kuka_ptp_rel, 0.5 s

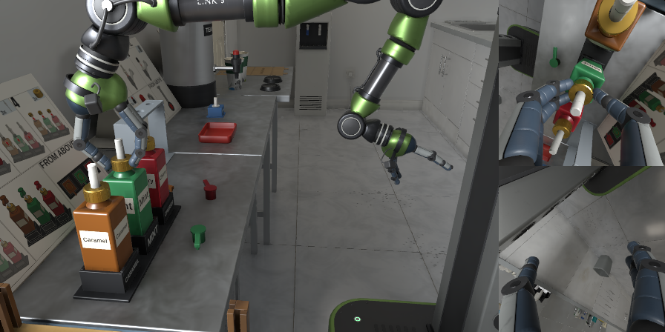R joints -5 -5 32 18 -101 35, 17 -205 734, -65 -15 -75, 69 -52 -50, 126, tips 0 -75 146, 12 74 147, -12 74 147. L joints 5 25 63 -8 -58 -165, 642 273 954, -17 -5 -98, 94 29 -17, 27, tips 0 23 144, 12 -21 146, -12 -22 147. Torso joints 822. Base. Camera 348 871 1217, 12 -91 -41, -99 -12 -2

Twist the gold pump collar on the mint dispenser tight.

L: GRIP(36.0)
L: SET_thumb({thumb_x 0.0, thumb_y 26.1, thumb_z 8.2})
L: SET_index({index_x 0.0, index_y -22.4, index_z 6.7})
L: SET_middle({middle_x 0.0, middle_y -23.5, middle_z 7.7})
